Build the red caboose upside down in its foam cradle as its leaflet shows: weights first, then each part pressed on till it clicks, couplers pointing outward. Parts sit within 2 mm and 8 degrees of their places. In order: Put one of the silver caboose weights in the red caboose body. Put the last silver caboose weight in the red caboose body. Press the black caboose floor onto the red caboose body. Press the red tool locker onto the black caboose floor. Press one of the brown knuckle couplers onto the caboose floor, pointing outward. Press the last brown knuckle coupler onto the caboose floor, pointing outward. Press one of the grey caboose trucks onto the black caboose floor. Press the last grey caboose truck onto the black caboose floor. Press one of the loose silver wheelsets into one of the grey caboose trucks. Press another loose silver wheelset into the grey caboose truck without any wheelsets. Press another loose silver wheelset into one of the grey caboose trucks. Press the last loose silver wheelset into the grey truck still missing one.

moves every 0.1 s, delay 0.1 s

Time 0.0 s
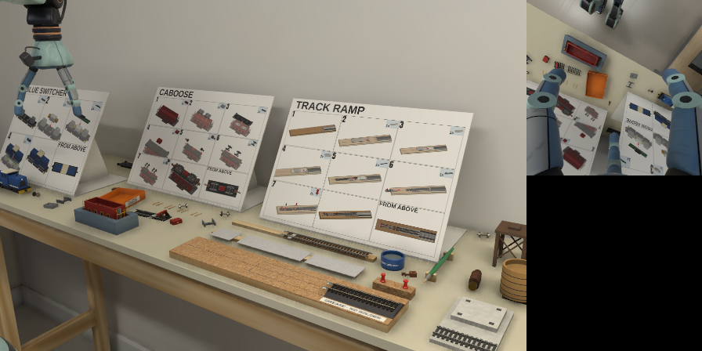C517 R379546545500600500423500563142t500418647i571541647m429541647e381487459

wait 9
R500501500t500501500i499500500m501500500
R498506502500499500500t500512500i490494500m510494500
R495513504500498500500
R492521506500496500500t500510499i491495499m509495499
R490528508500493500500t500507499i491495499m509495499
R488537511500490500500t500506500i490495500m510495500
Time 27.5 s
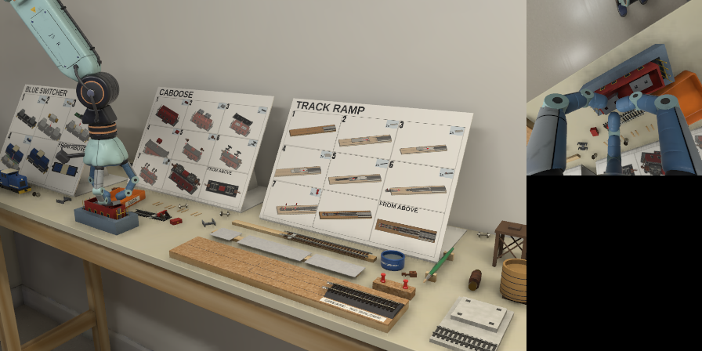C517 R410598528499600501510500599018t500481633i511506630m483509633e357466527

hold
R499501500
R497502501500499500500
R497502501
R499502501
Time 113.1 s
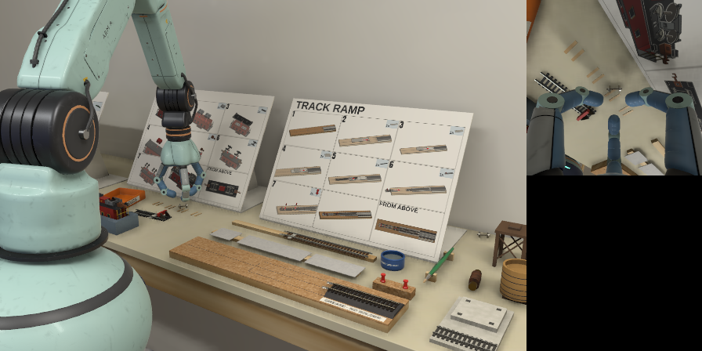C517 R447605550500600500598500478034t500475633i522513633m479512633e437473499

R498510500500499500500
R499514500
R500513500
R500509500
R500504500
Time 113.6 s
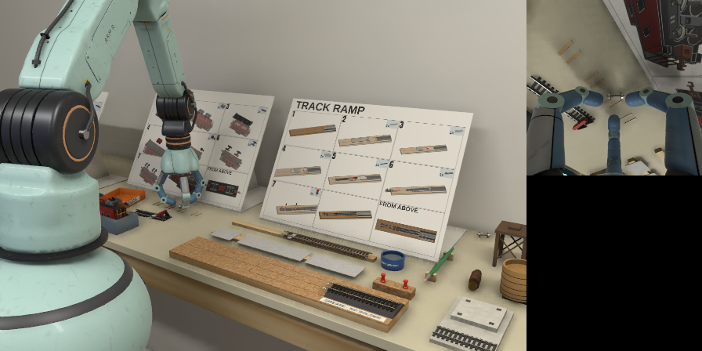C517 R446611550500600500598500479034t500475633i522513633m479512633e438477502

hold
R500500500
Rt500501500i499499500m501500500
Rt500505500i496497500m505498500
Ri496497500
Rt500504500i495497500m504497500
Rt500503500i495497500m504497500
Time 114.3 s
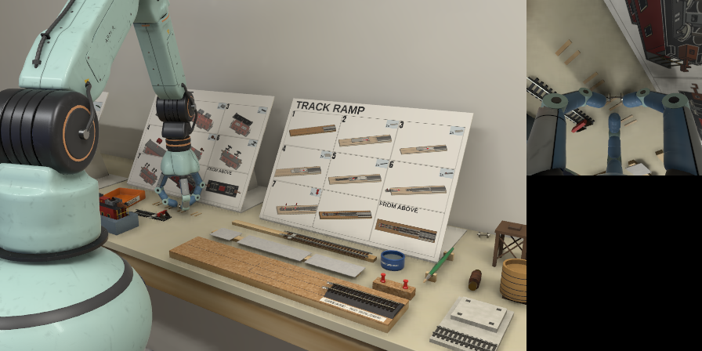C517 R446611550500600500598500479024t500480633i518510633m483510633e438477502

Rt500503500i496498500
Rt500499499i499499499m501500499
Rt500501498i496497497m503499498
Rt500503497i495496495m504498496
Ri496496497
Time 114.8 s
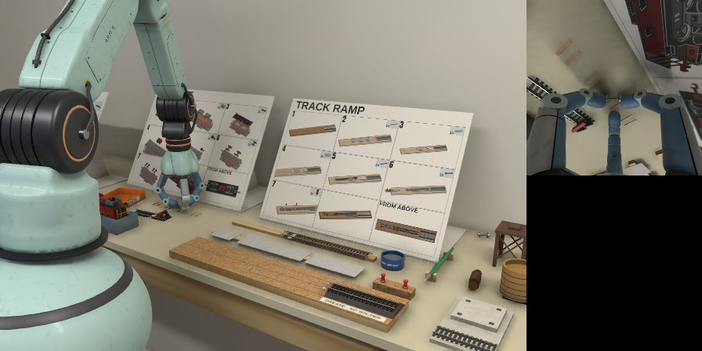C517 R446611550500600500598500479019t500480632i514510632m487508631e438477502

Rt500505498i496495497m503498498
R500498500m502499500
R500495500
R500491500i497494497
R500487500
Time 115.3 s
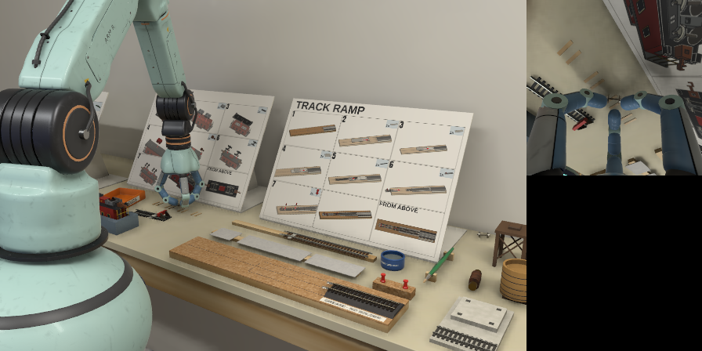C517 R446609550500600500598500479016t500480633i514510632m490506629e438476501

R500489500
hold
hold
R499500500i497493497
R497494499500498500500
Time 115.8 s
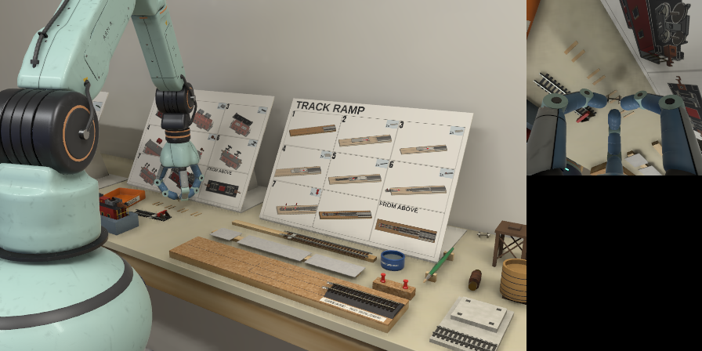C517 R446606550500600500598500479016t500480633i514510632m491506629e437474499

R493489497500496500500
R484485493500494500500
R475482490500491501500
R465481487499487501500
R457482484499484501500
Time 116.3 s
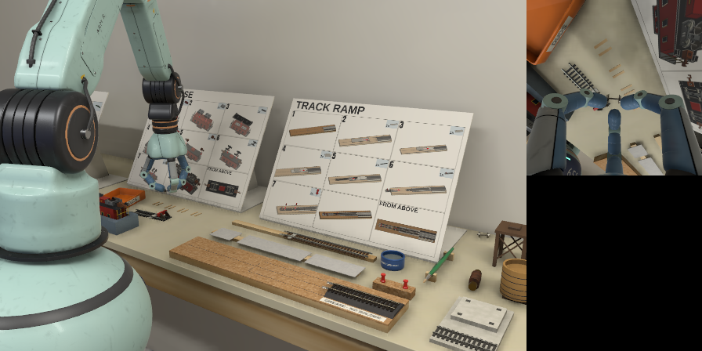C517 R435597546499600500600501494017t500480633i514510633m491506629e431466493

R454484482499482502500i498492497
R453485482499481502500
R455488483499482502500
R456491484498484502500
R464497486498488501500
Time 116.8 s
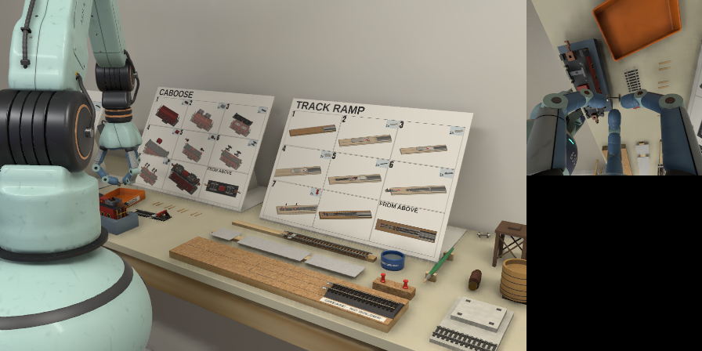C517 R411590536498600498596503527017t500480633i516509633m491506629e420459484

R471502489499490501500
R482507493500494501500
R491510496500497501500
R497507499499498501500
hold
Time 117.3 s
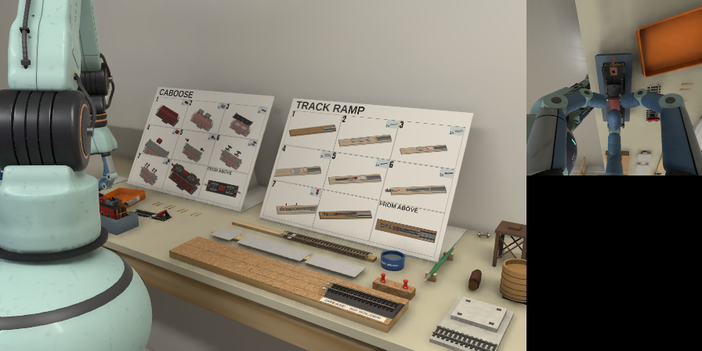C517 R402593532497600496593504538017t500480633i516509633m491506629e416460485

hold
hold
R500502500501501500500
R501505500
R501505500500501500500
R500504500
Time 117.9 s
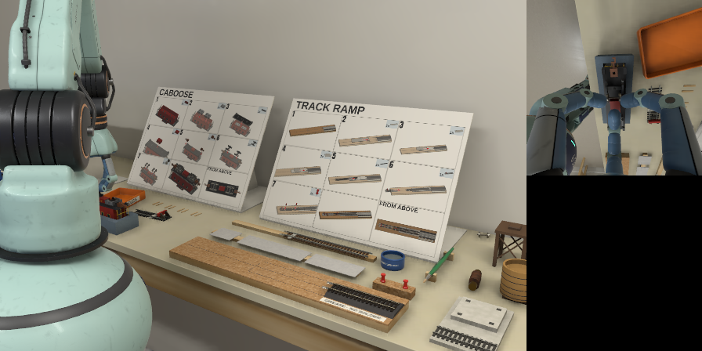C517 R402594532497600497593504537017t500480633i516509633m491506629e416461486

R500503500
R501503499
R502503499
hold
R500502500
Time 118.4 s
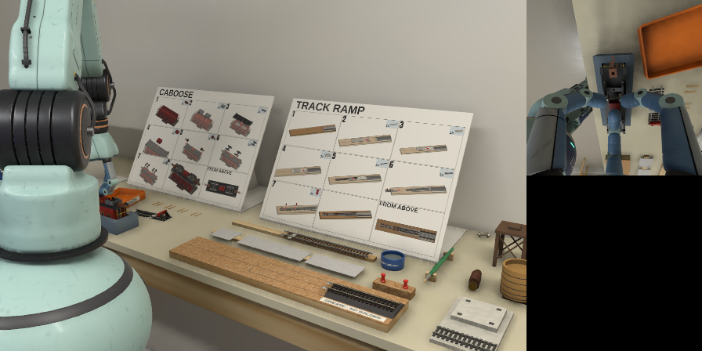C517 R402596532497600497593504536017t500480633i516509633m491506629e416461487

R499503500
hold
R500499500
hold
R500500500
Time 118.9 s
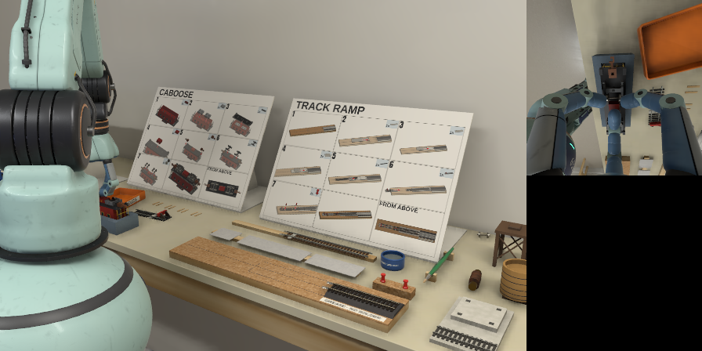C517 R402596532497600497593504536017t500480633i516509633m491506629e416461487

hold
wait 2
Rt500503498i498497498
Rt500499500i499500500
R500499499501500499500t500498500i502501500m498501500
R499498498502500497500t500497500i503502500m497502500
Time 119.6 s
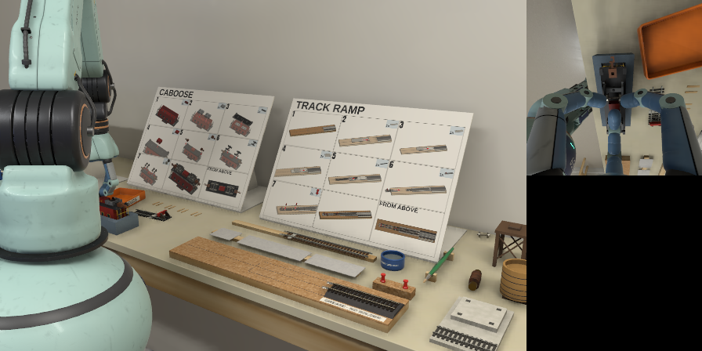C517 R402596532498600497593503537018t500479633i517509633m490506629e416461487

R498498497503499497500t500499500i502501500m494503501
R496499497i501501500m494503502
R496499496500500500500t500501500
R497500497m497502502
R499502499t500501500
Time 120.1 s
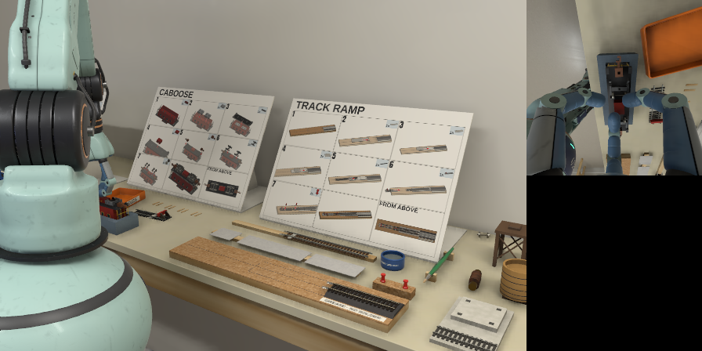C517 R401596530500600500593500537026t500478633i519510633m483510632e414460485

R500504500m498501501
R500504500i499500500
hold
R500503499
hold
R500500500500500500500i501500502
hold
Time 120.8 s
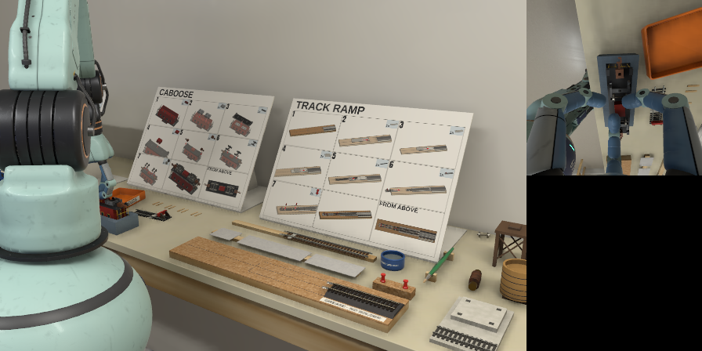C517 R401596530500600500593500537026t500479633i518510632m482511632e414460486

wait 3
Ri501501502
R500500499t500496500i505503502m497502501
R499495500499499500500i506503502
R497490502499497500500i506503501m497502500
R490488510499492499500i502501500
R482489518499486498500i499500499
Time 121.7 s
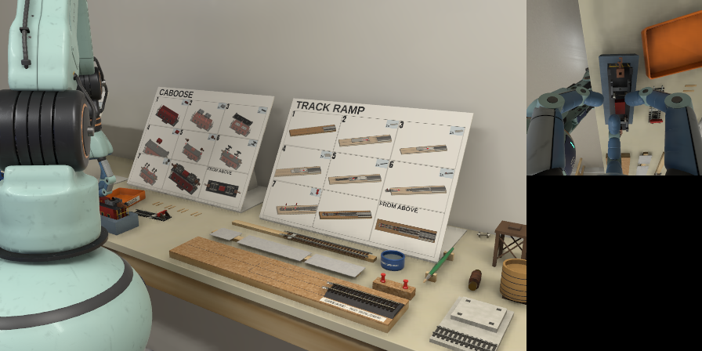C517 R400593531500600499591500541035t500475633i523513634m479512633e413459484

R473493526498480497500
R467497532498475497500
R463502534498470497500
R463504534499468496500
R462505535500466496500
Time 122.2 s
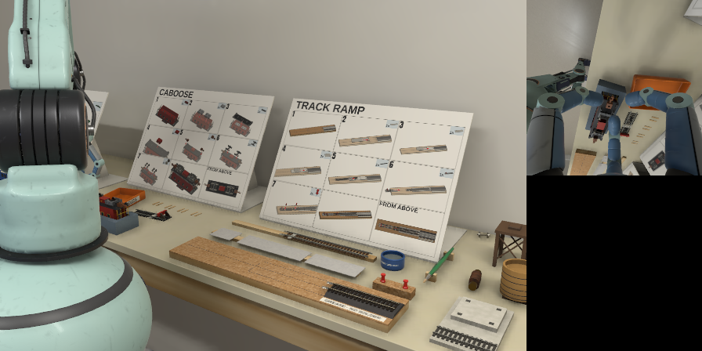C517 R383591546507600497564497577035t500475633i522513633m478513632e402468493

R462506535501465496500
R463507534501466496500
R463508534502466496500
R464509534503466496500
R464509534504468496500
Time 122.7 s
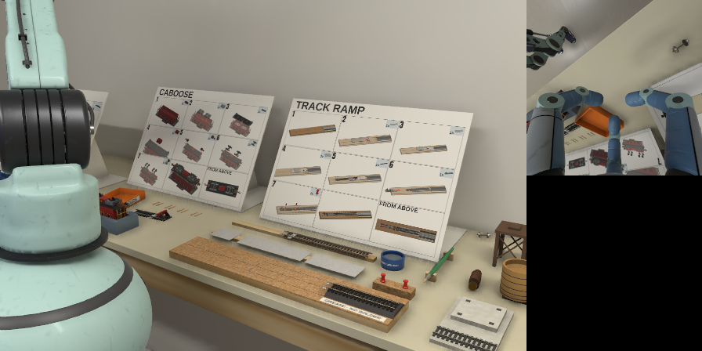C517 R363594565515599506504494600035t500475633i522513633m478513632e388483502

R466510532504470497500
R470512529503474498500
R475513524503479499500
R481514518503485499500
R488513512503490500500
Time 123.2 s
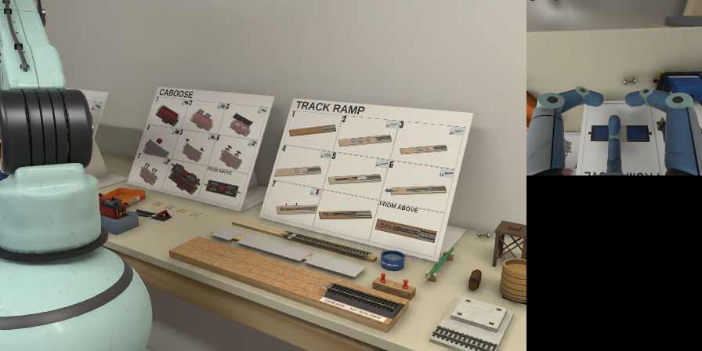C517 R346601581514597517456491589035t500475633i522513633m478513632e378498508

R494512506502494500500
R498507502501497500500
hold
R500500500
hold
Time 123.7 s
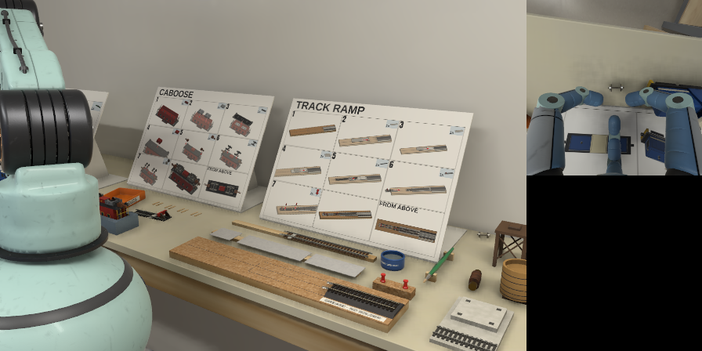C517 R343605583513597520449489585035t500475633i522513633m478513632e377501508

R500501500
R500505500501499501500
R500511501
R500513501501499500500
R500512500
R500507499
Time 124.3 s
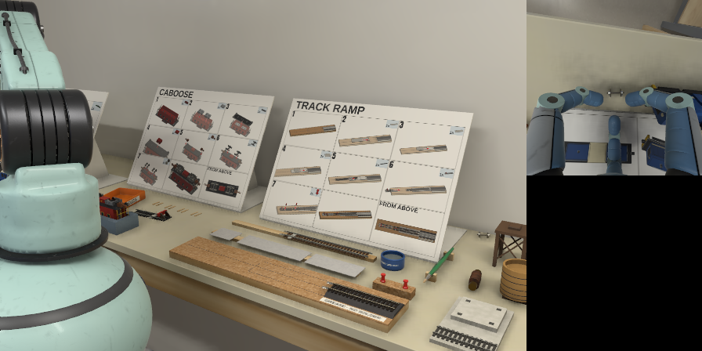C517 R343610584512597522447488584035t500475633i522513633m478513632e377503509

hold
R500500500
hold
Rt500505499i496497499m504498500
Rm504497500
Rt500505500i495497500m504497500
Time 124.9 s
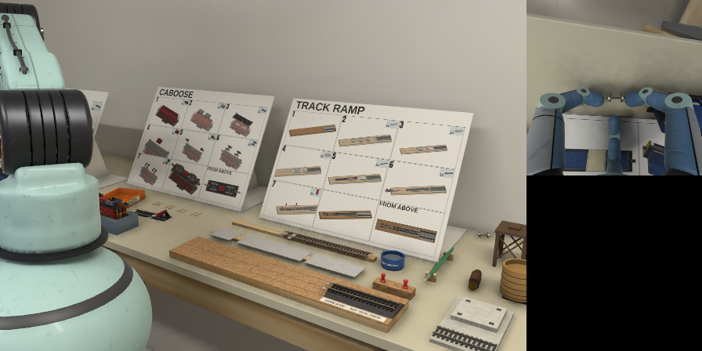C517 R343610584512597522447488584028t500478632i519511632m481511632e377503509

Rt500503500i496498500m504497500
Rt500503500i496498500m504498500
Rt500503500i496498500m504498500
Rt500499500i499500500m501500500
Rt500501499i497498498m503498498
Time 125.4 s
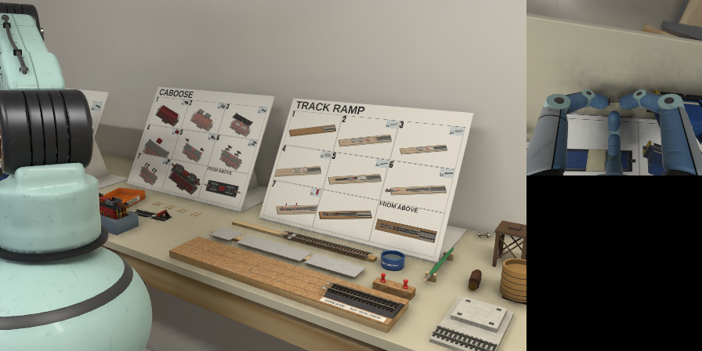C517 R343610584512597522447488584018t500482633i514508633m486508632e377503509

Rt500504498i495497497m506497497
Rt500504498i495497497
Rt500501501i501501501m499501501
R500498500
R500494500m496502502
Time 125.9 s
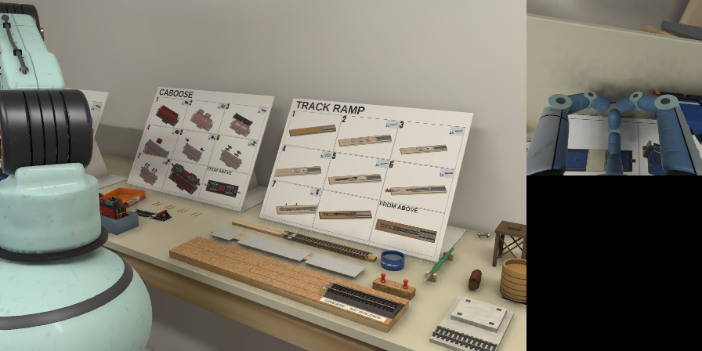C517 R343610584512597522447487584012t500485632i512507631m489507631e377503509

R500489500i502501502
R500487500i501500501
R500491500
hold
hold
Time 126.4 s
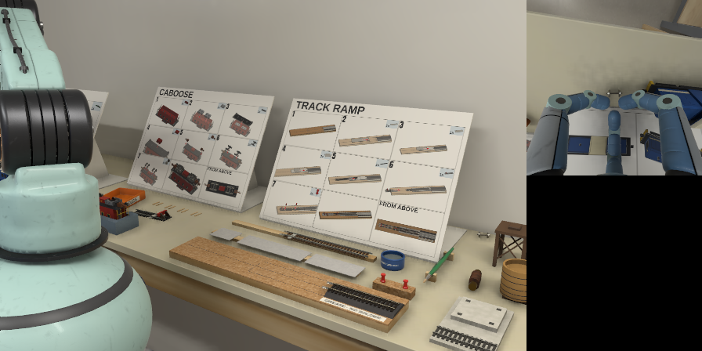C517 R343606584512597522447487584015t500484632i513508633m487508632e377500508

hold
R500494500t500491500i508505500m492505500
R500490500
R500495500t500493500
R500502500500501499500
R499503501
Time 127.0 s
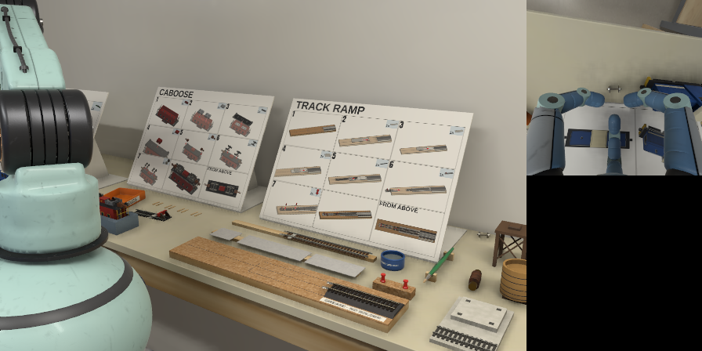C517 R343603584512597522448488584032t500476633i521512633m479512632e378499508

hold
hold
hold
R502502501504499498500
R503504502507499496500
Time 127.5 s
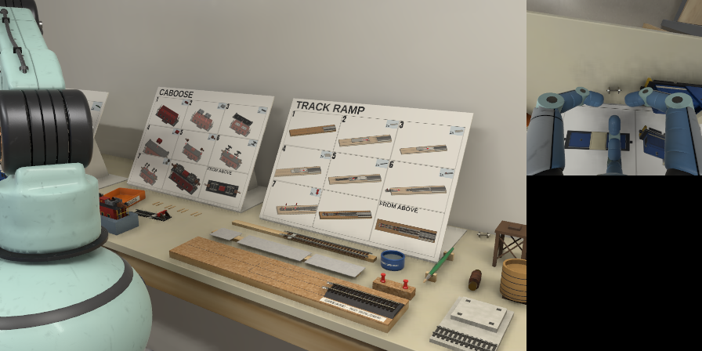C517 R344604584514596524447487584034t500475633i521513633m479513632e377500508

R503506502508500496500
R503507502508500496500
R502509502505500497500
R501511500
R500509500
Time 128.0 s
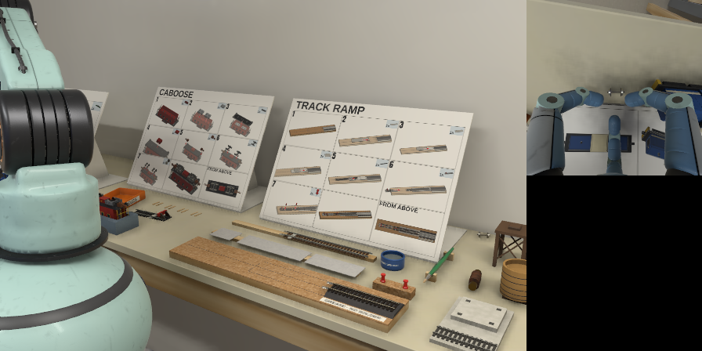C517 R345608585519592534446481582034t500475633i521513633m479513632e375501507

R500506500
R500503500
hold
hold
Rt500506500i496497500m504497500
Rm508495500
